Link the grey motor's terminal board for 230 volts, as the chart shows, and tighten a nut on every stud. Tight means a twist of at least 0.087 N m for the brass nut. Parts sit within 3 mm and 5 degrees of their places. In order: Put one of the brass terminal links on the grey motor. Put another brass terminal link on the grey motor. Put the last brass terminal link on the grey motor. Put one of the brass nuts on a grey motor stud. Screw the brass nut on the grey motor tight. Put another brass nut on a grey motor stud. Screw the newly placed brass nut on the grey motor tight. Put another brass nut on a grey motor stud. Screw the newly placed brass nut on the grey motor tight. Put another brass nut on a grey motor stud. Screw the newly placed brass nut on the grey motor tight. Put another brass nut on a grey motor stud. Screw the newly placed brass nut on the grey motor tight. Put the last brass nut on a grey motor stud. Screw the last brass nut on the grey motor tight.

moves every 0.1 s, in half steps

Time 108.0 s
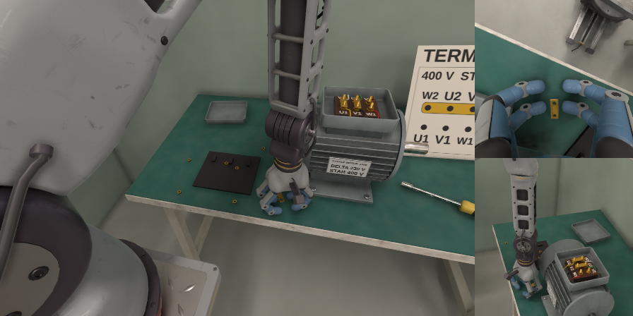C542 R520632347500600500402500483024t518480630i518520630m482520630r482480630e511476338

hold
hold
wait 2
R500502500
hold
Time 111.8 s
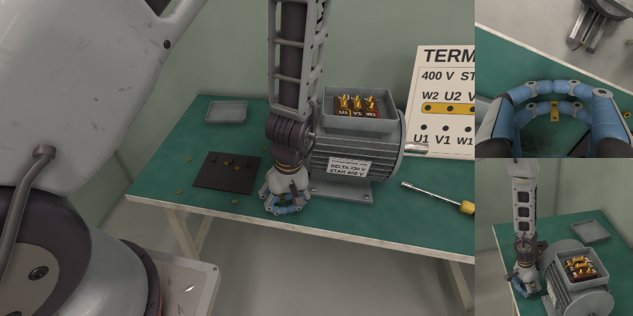C542 R520633347500600500402500483000t518493630i518505630m482513630r482488630e512477339

R499502497
R499500493
R502500488
R504500484
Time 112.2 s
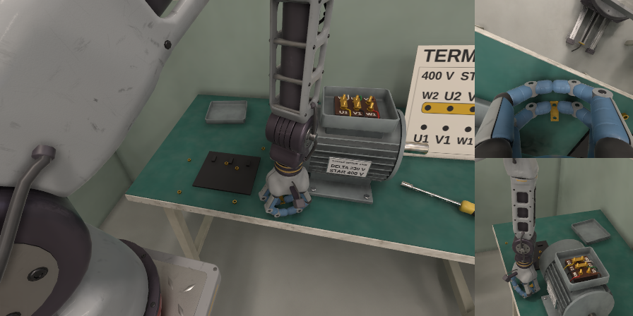C542 R520633345500600500402500483000t518493630i518505630m482512631r482488631e512477338

R505500482
R506500480
R506500480
R503500481
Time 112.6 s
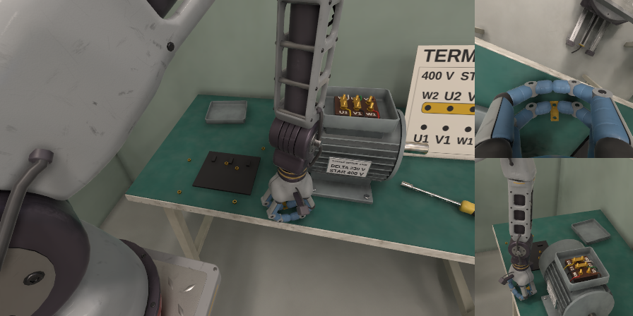C542 R521633341500600500402500483000t518493630i518505630m482512631r482488631e515476335

R502502488
R502502492
hold
hold
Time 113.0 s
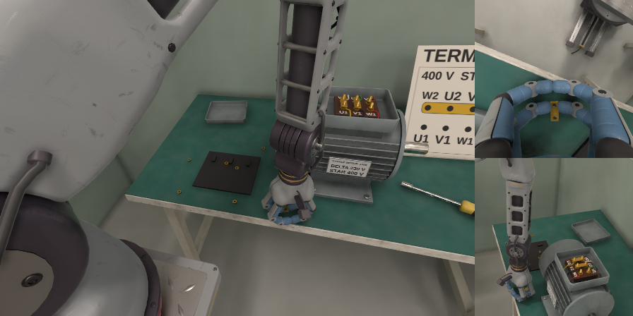C542 R522633340500600500402500483000t518493630i518505630m482513631r482488631e516476334

hold
Rt500500499i500498499m500496498r500504498
Rt500495500i500505500m500500499r500499499
Rt500490501i500512501m500505500r500494500
Rt500489501i500514501m500507500r500493500
Rt500492502m500508501r500493501
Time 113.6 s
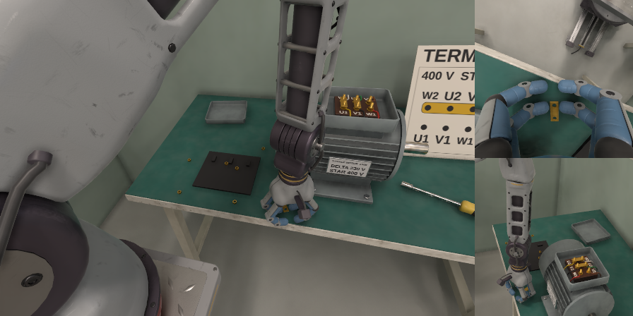C542 R522633340500600500402500483017t518483630i518516630m482517630r482483630e516477334

Rt500495501r500494500
Rt500496500r500496500
Rt500497500m500501500r500498500
R500500500r500501500
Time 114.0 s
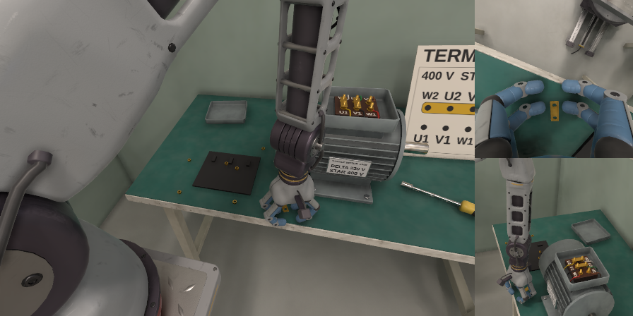C542 R522633340500600500402500483024t518479630i518519630m482520630r482479630e516476334

hold
R499498502t500501500
R499496506t500502500m500499500
R499496511
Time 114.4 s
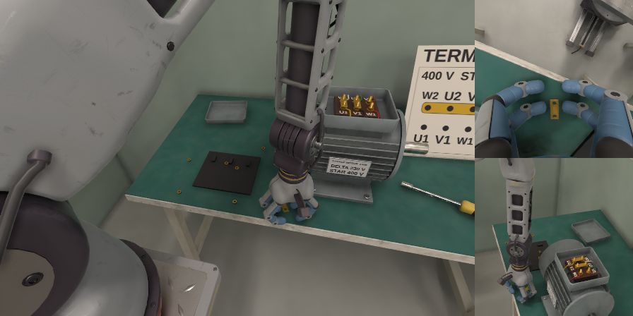C542 R521633341500600500402500483024t518480630i518519631m482520630r482480630e515476334

R499498515
R497500514
R496502512
R498504508
